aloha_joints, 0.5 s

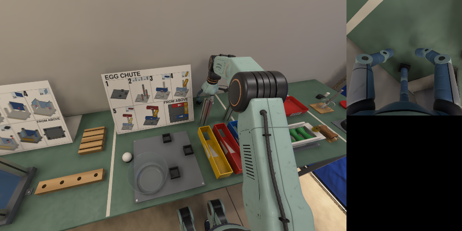R joints 13 41 59 5 67 -135, 613 -132 28, 4 2 -100, -51 86 0, 55, tips 0 -35 147, 31 18 146, -32 18 147. Torso joints 145. Base. Head -12 48. Camera 60 194 574, 66 -14 -74, -21 -98 0
[0.223, 0.721, 1.025, 0.079, 1.168, -2.349, 0.39, 0.000, -0.035, 0.147, 0.031, 0.018, 0.146, -0.032, 0.018, 0.147, 0.145, 0.000, 0.000, 0.000, -0.208, 0.838]

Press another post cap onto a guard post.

[0.226, 0.706, 1.043, 0.068, 1.168, -2.358, 0.38, 0.000, -0.035, 0.146, 0.031, 0.018, 0.146, -0.029, 0.017, 0.147, 0.145, 0.000, 0.000, 0.000, -0.205, 0.838]
